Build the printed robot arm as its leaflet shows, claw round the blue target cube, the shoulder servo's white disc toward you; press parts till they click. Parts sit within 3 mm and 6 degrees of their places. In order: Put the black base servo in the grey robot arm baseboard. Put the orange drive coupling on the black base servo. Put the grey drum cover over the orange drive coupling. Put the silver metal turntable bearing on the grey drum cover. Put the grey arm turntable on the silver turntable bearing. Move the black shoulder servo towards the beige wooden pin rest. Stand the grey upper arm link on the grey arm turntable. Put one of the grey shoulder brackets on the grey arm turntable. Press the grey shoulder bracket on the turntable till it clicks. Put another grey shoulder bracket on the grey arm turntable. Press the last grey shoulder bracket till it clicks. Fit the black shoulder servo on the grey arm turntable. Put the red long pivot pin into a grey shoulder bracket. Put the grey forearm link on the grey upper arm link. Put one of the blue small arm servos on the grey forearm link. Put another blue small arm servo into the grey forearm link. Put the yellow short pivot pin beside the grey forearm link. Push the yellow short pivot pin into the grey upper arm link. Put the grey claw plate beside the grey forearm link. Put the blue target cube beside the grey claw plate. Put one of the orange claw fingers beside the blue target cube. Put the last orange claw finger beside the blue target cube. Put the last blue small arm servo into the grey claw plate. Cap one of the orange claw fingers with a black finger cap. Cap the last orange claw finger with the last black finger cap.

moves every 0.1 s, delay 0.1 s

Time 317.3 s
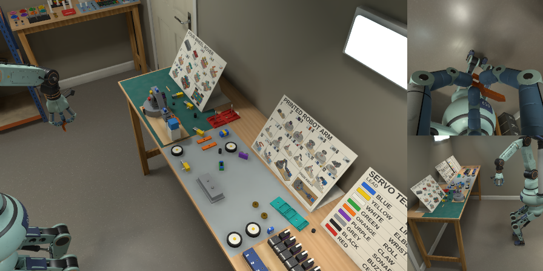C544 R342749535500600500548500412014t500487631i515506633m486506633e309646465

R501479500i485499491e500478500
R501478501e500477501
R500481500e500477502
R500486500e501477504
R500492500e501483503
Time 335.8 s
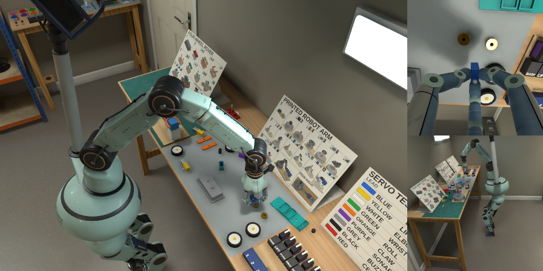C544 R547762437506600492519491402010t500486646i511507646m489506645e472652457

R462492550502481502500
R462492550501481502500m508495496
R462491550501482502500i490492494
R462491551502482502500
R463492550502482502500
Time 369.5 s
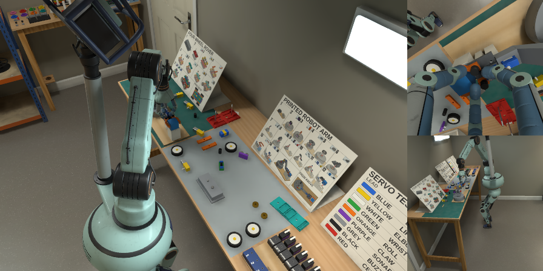C544 R456751553500600501553499585038t500471647i522513646m477514648e455643479

R494468507t500490500i512507500m490506499
R488464514
R481459522
R476455526
R476458526
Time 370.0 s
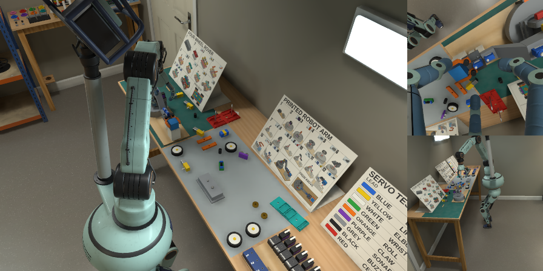C544 R451734558500600501553499585074t500455646i539522646m461523647e452641476

R479464523
R482473519
R486482516
R490494511
R495502506
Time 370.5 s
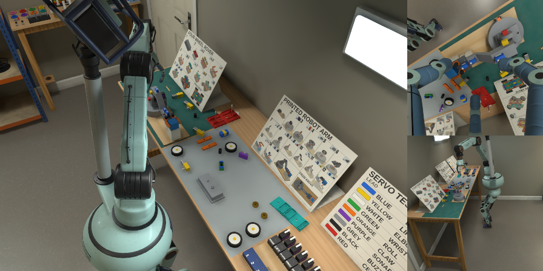C544 R441716570500600501553499585074t500455647i539523646m461523647e447645483

hold
R500501501
hold
hold
hold
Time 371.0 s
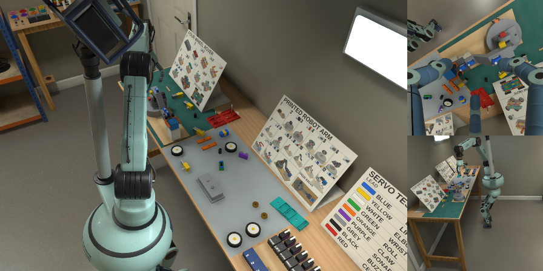C544 R440717571500600501553499585074t500455647i539523646m461523647e447647485

hold
hold
hold
hold
hold
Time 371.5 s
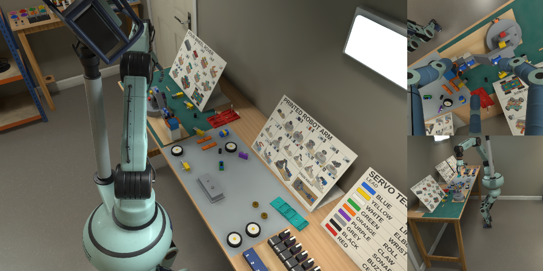C544 R440717571500600501553499585074t500455647i539523646m461523647e447647485

done
